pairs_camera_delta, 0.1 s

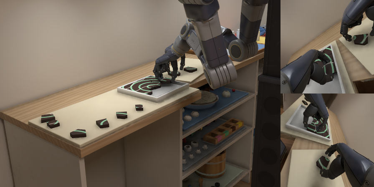R 161 -118 1758, 2 94 33, -92 14 -37, 55, tips 15 12 124, 24 82 126, 7 82 126, -10 40 66, -21 39 60. L 112 -64 1606, 2 94 34, 87 15 -48, 39, tips 15 -18 124, 23 -72 125, 7 -72 126, -10 -42 56, -22 -42 51. Base. Camera 532, -4 -94 -34

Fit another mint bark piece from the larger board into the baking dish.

R: position x=+0 y=+0 z=+0 grip=+1 thumb thumb_x=+0 thumb_y=-1 thumb_z=+0 index index_x=+0 index_y=+0 index_z=+0 middle middle_x=+0 middle_y=+0 middle_z=+0 ring ring_x=+0 ring_y=+0 ring_z=+1 little little_x=+0 little_y=+0 little_z=+0 | L: position x=-1 y=+0 z=+1 rotation rx=+0.1 ry=+0.1 rz=+0.2 grip=-15 thumb thumb_x=+1 thumb_y=-9 thumb_z=-2 index index_x=+0 index_y=+4 index_z=+0 middle middle_x=+0 middle_y=+4 middle_z=-1 ring ring_x=+0 ring_y=+0 ring_z=+0 little little_x=+0 little_y=+0 little_z=+0 | base forward=+0 left=+0 turn_left=+0.0
